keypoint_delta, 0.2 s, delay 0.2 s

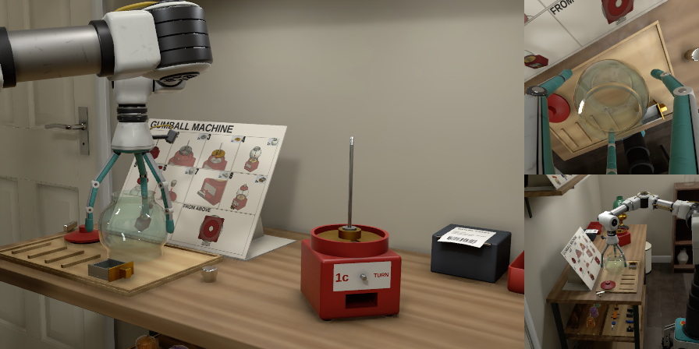R -256 281 1190, 0 100 0, -4 0 -100, 168, tips 0 -91 200, 78 45 200, -78 45 200. Base. Camera 359, 0 15 99, 100 0 0

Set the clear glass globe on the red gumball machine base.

R501508500499500467502501534t500519500i484491500m517491500 B500500500
